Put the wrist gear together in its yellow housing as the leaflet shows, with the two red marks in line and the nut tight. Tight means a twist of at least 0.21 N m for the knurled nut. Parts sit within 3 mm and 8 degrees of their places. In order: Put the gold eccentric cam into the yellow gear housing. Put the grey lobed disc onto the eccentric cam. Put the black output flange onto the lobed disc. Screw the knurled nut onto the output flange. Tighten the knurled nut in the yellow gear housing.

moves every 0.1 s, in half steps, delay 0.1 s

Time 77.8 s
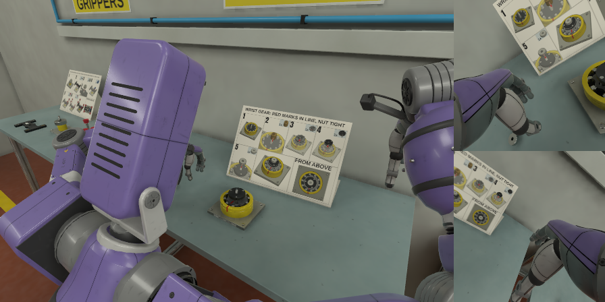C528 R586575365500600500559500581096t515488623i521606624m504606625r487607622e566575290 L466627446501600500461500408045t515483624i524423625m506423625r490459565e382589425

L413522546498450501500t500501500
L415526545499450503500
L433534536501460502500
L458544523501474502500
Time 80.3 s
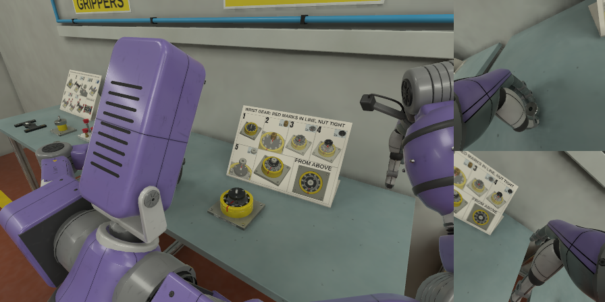C528 R586575365500600500559500581096t515488623i521606624m504606625r487607622e566575290 L443647458500600500505500400023t515473624i524434625m506435625r490459564e369597419

L514436492t501484496i499509498m500508498r500500497
L530430484m500508497
Re499500498 L558438469r500500497e554468530
L583454456
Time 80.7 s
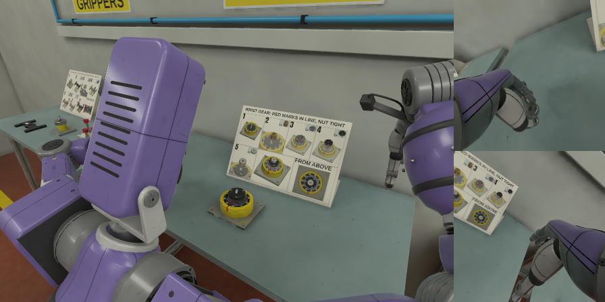C528 R586575365500600500559500581096t515488623i521606624m504606625r487607622e566575290 L446636457500600500505500400022t515472624i524435626m506435625r490459561e372594420

L595466449t502486497i498508498m500507498r500499497
L598476449t502488497i498507498m500506498r500499497
L601478447t502489497m500505498e610464526
L599480447t502490497i499505498r500499498e609450513
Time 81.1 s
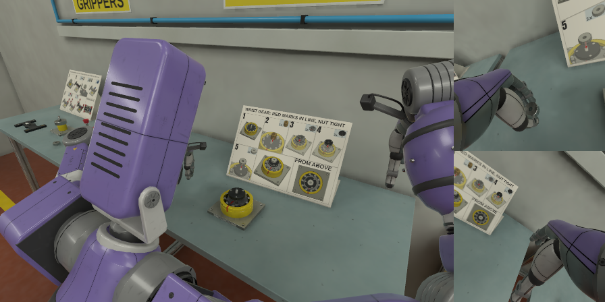C528 R586574365500600500559500581096t515488623i521606624m504606625r487607622e566575290 L465628447500600500505500400023t515473624i524435626m506435625r490458558e391588428

L600478446t502491498m500504499e609440501
L599478447t501490498r500499499e610446491
L599478447t501486496i499507498m500506498e608456485
L594482450t501484496i499508498m499507497e602456475
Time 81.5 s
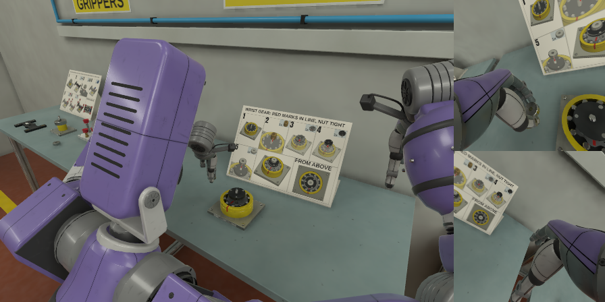C528 R586575365500600500559500581096t515488623i521606624m504606625r487607622e566575290 L486623435500600500505500400023t516473624i524435625m506435625r490457556e414577429

L582490457t502483496i499509498m499508497e585466474
L564500466t502484496e565484479
L535514481
L512520493t501486497i498508498m500506498
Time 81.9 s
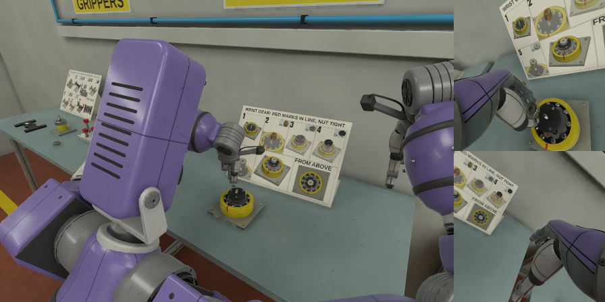C528 R586575365500600500559500581096t515488623i521606624m504606625r487607622e566575290 L504622425500600500505500400022t516472624i524435625m506436625r490457556e435571424

L500516500t501488497i499507498
Lt501489497i499506498m500505498
Lt501491498m501504499
Lt501492498i499505499m501503499
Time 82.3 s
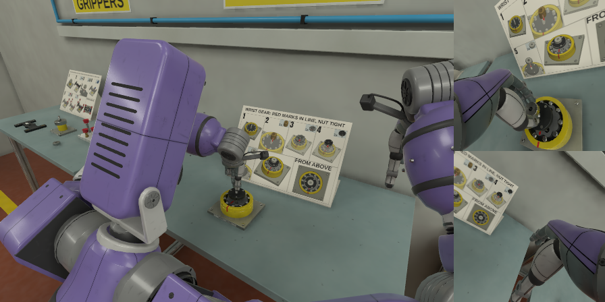C528 R586575366500600500559500581096t515488623i521606624m504606625r487607622e566575290 L505624425500600500505500400022t516473624i524435625m506436625r490457556e435572424

L500500500
L499502498
L499506498
L499508498
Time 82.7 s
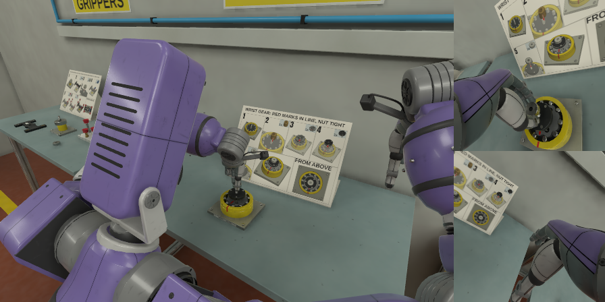C528 R586575366500600500559500581096t515488623i521606624m504606625r487607622e566575290 L505625425500600500505500400023t516473624i524435626m507435625r490457556e435572424

L499510498r500500501
L500510500t501493499
L500510500
L500510500
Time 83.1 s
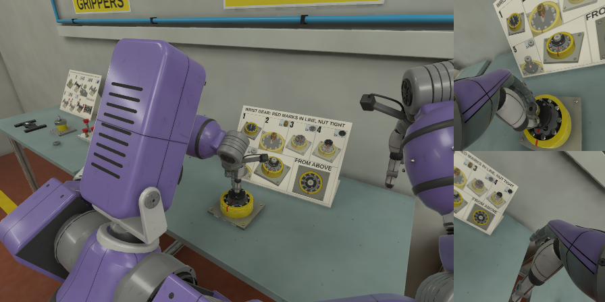C528 R586575365500600500559500581096t515488623i521606624m504606625r487607622e566575290 L505627424500600500505500400023t516473624i524435626m507435625r490457556e435573425

L500510500
L500506500t501493498i499504499m500503499r500501501
Lt501494498i499503499m500502499
Lr500501502
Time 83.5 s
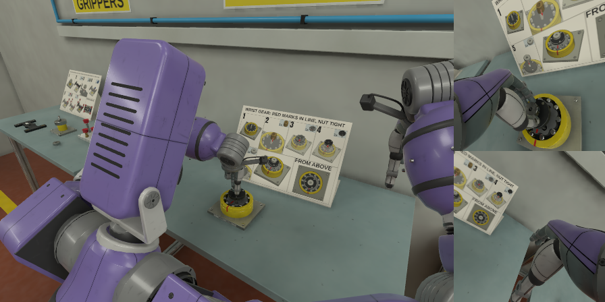C528 R586575365500600500559500581096t515488623i521606624m504606625r487607622e566575290 L505628424500600500505500400023t515474624i524435626m507435625r490458557e435574425

Lt501493499i499504499m499503499
L500502500500508500500t501489498i499506499m499505499
L501500502500550500500r500499499
L501500502498594501500t501491498i499505499m500504499r500499498e413510523
L498500501500618500500t501493499i500504499m501502499
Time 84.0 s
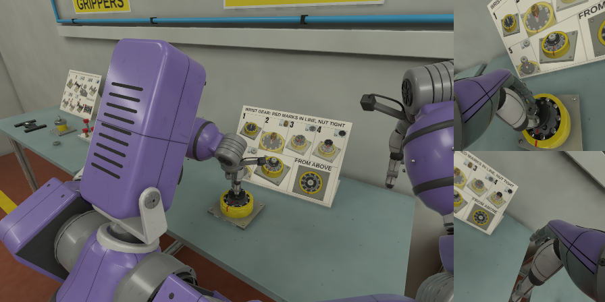C528 R586575365500600500559500581096t515488623i521606624m504606625r487607622e566575290 L505628424500600500491500400023t515473624i524435626m505436625r490458559e432574426

L500500500500620500500t501495499i500503499e397532519
L500500500499612498500t500496499i500503499m500501500r500501502
L500500500499606498500t499497499i499502499r500501503
L500500500499600498500r500501504e458530504
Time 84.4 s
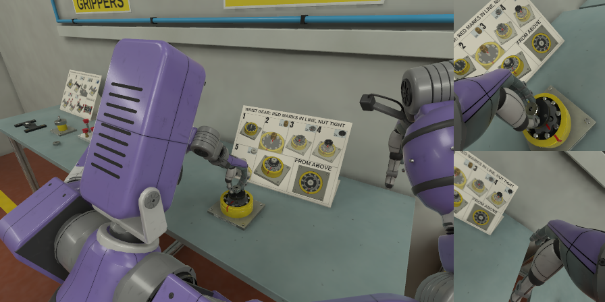C528 R586575366500600500559500581096t515488623i521606624m504606625r487607622e566575290 L505628425499600500419499442024t516474625i524435626m506435625r490458557e412580430

L500500500499598498500t499498499m500501499r500501503
L500500500499598498500t500497499r500501503
L500500500500604500500t500495499i500504499m501503499r500500501e532568511
L500500500500610500500t500491499i500506499m500505499r500500499
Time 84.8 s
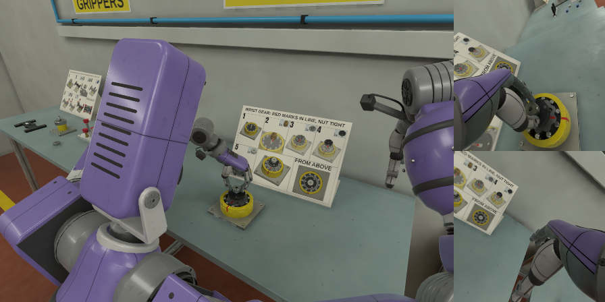C528 R586575365500600500559500581096t515488623i521606624m504606625r487607622e566575290 L505628425500600500401500510025t516474624i523434625m506435625r490459561e407587431

L498502501498614501500t500487497i499509498m500507498r500500497
L500500500500614500500t500490498i499507499m500506498r500500498
L500500500500578500500t500497499i499503499m500502499r500500501
Lt500501500i500499500m500499500
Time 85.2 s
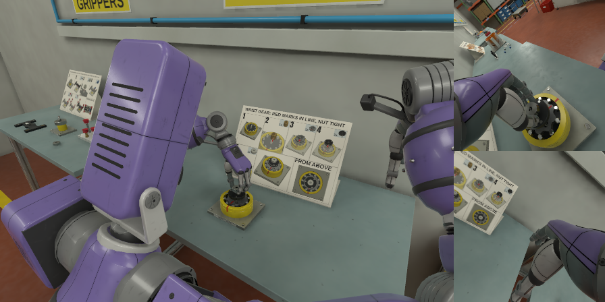C528 R586575365500600500559500581096t515488623i521606624m504606625r487607622e566575290 L505628425500600500440500580023t515472624i524434626m506435626r490459560e424597432

L498502501501466502500t500502500i500498500m500498500
L498502501503412501500t500502500i500498500m500498500
L498500501502390499500e403484506
L498498501501388497500t501500500
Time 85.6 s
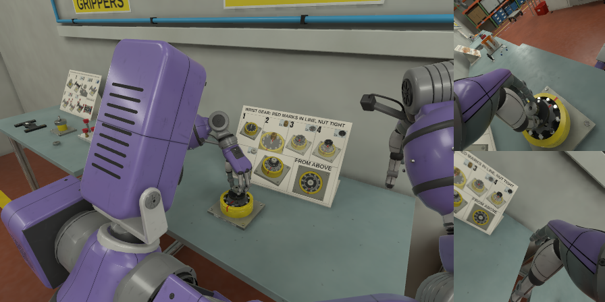C528 R586575366500600500559500581096t515488623i521606624m504606625r487607622e566575290 L505629425499600500429499570027t515475624i524432626m506433626r490459562e420597432

L500498500499394498500t500499500
L499500498499396498500
L499500498501398497500
Re500498500 L502500499502400499500i500499500m500498500r500500501e516482500
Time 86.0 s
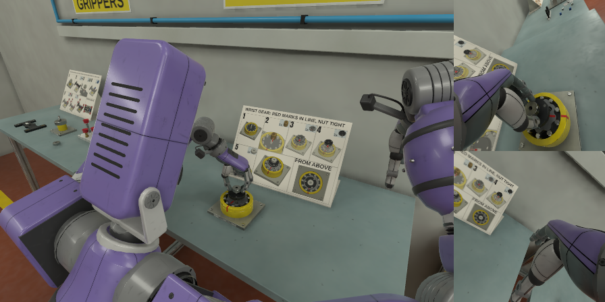C528 R586575365500600500559500581096t515488623i521606624m504606625r487607622e566575290 L505629425499600500400499498028t516474624i524431626m506432626r490459562e408592432

L502500499500394500500
L502498499500388500500
L502498499502382499500e590464490
L502500499503380501500e605458480
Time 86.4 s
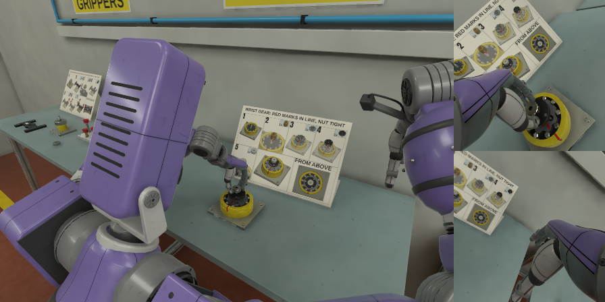C528 R586575366500600500559500581096t515488623i521606624m504606625r487607622e566575289 L504628425499600499431499428029t515474624i524431626m506431626r490459562e416587431

L502500499501384502500i500504500m501503500r500501504e602440468
L500498500501418502500t500496499i500503499m501502499r500501503e573446470
Lt501491498i499505499m500504498r500500501e529466482
L498500501501534502500t501485496i499506498m500506497r500500497
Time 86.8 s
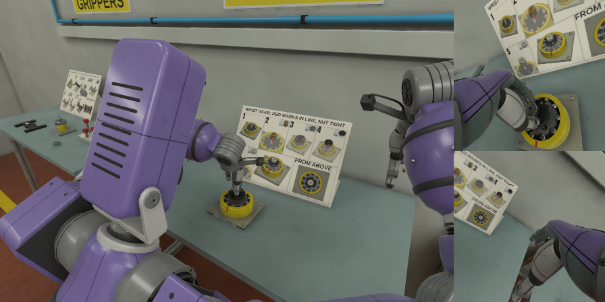C528 R586575365500600500559500581096t515488623i521606624m504606625r487607622e566575290 L505628425500600500500500400027t515475624i524433626m506432626r490460565e434577426

L498502501500588500500t501482495i499507498m499507497e424508518
L498500501500616500500m500506498r500500497
L498500501500622500500r500500497e394530518
L499500503500618500500
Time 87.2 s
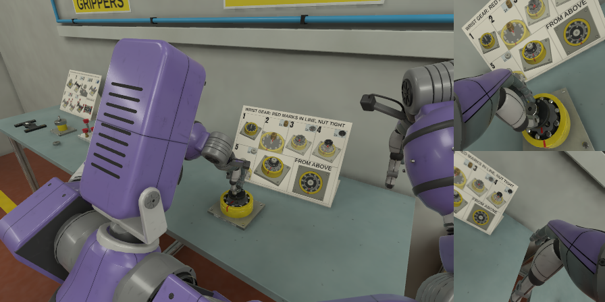C528 R586575365500600500559500581096t515488623i521606624m504606625r487607622e566575290 L505628424499600500443500418023t516472624i524435625m506434624r490460562e416579430

L499500503500610500500r500499497
L499498503499606498500t500485496i499507498r500499497
L499498503499602498500e479532504
L499498503499600498500
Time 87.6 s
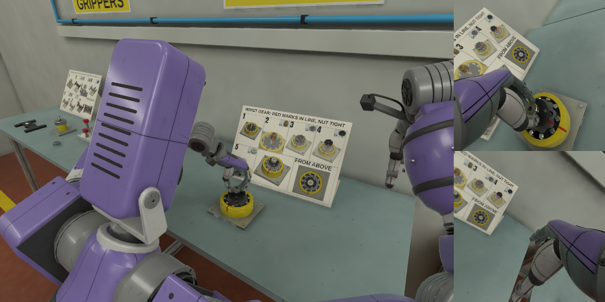C528 R586575365500600500559500581096t515488623i521606624m504606625r487607622e566575290 L505628424499600500401499483023t516472624i524434625m506434624r490459558e407587431

L501498502499604498500t499485496r500499498e536556509
L501500502499612498500
L501500502497618499500
L501498502497614499500t499489497i499506499m500505499r500499500
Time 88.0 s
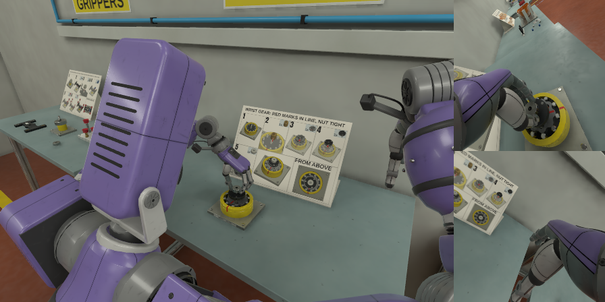C528 R586575366500600500559500581096t515488623i521606624m504606625r487607622e566575290 L505628425499600501417499556022t516471624i524434625m506433624r490458556e418596432

L502498499499584498500t500496499i500503499m500502499
Lt500501500i500500499m500500499r500500501
L500500500500468500500t500501500i500499500m500499500
L500500500500412500500t500501500i500499500m500499500r500501500e424490509
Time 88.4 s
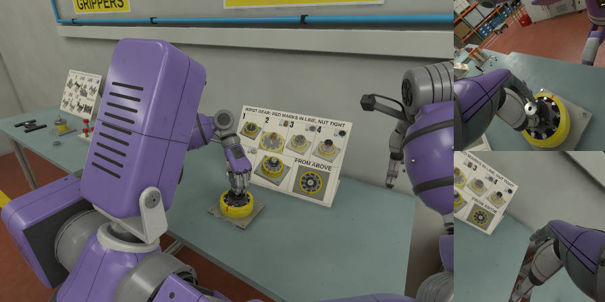C528 R586575366500600500559500581096t515488623i521606624m504606625r487607622e566575290 L505628425500600500452500588024t516472624i524433625m506433624r490457556e428597431

L498500501500390500500
L497498499499392498500
L500500500501394497500e441466496
L502500499501396497500
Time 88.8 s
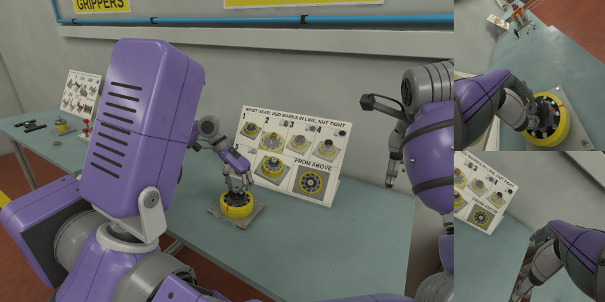C528 R586575365500600500559500581096t515488623i521606624m504606625r487607622e566575289 L505629425499600500407499536027t516473624i524432625m506432624r490458556e412595432

L499498498499396498500i499501500m500501500
Re500500500 L501498497499396498500e519488500
L502500499500394500500
L503500501500390500500
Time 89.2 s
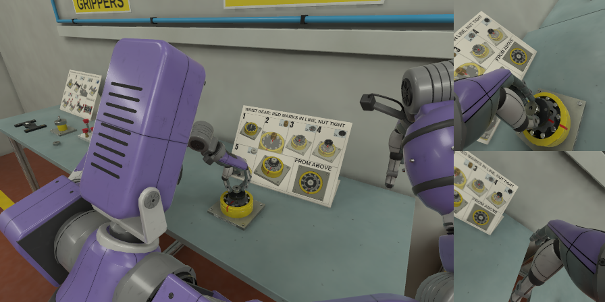C528 R586574365500600500559500581096t515488623i521606624m504606625r487607622e566575290 L504628425499600500408499461027t516474624i524432625m506432624r490458556e409589431

L502500499500384500500e590464490
L502500499501378502500e603458481
L500500500501382502500t499500500i500501500m500501501r500502510e607444468
L500500500501418502500t500497499i501500500m500500501e573448470
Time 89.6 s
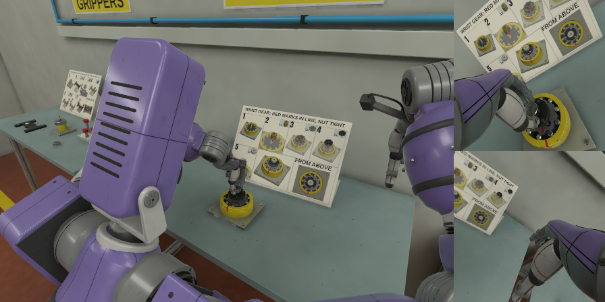C528 R586575365500600500559500581096t515488623i521606624m504606625r487607622e566575290 L505629424500600499478499403027t515475624i523432625m506433624r490458556e431580428

Lt500492499i500502500m500502500r500501507e531464481
L498500501501532502500t501485497i499505499m500505498r500499498
L498500501501588502500t501485497r500500497e423508519
L497500502500616500500t501485496i499505499m500505498r500500497
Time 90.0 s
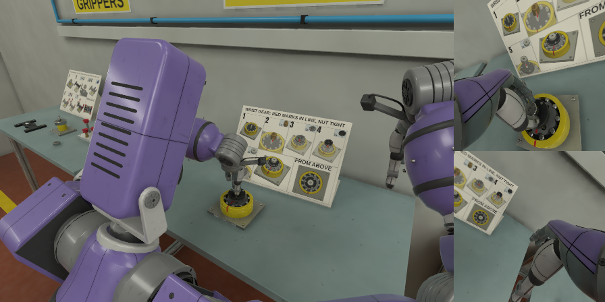C528 R586575365500600500559500581096t515488623i521606624m504606625r487607622e566575289 L505628424500600500492500400024t516473624i524434625m506433625r490460565e432575426

L497500502500622500500r500500497e394530518
L499500503500614500500t499486496
L499500503500610500500t498487496r500499497
L499500503499604498500t498488496r500499497
